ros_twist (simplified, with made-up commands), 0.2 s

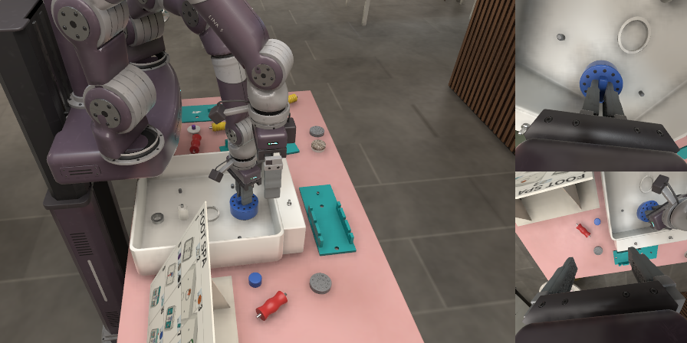R 325 -306 1113, 1 0 -100, 0 100 0, 94. L 295 -100 851, 0 0 -100, -43 90 0, 13. Base. Camera 230 -895 1637, 10 75 -66, 99 -13 0

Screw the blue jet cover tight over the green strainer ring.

right_twist: {linear: {x: 0.000, y: 0.000, z: 0.000}, angular: {x: 0.00, y: 0.00, z: 0.00}}
right_gripper: {position: 0.094}
left_twist: {linear: {x: 0.000, y: -0.001, z: 0.002}, angular: {x: 0.00, y: 0.00, z: -0.64}}
left_gripper: {position: 0.000}
cmd_vel: {linear: {x: 0.000, y: 0.000}, angular: {z: 0.00}}
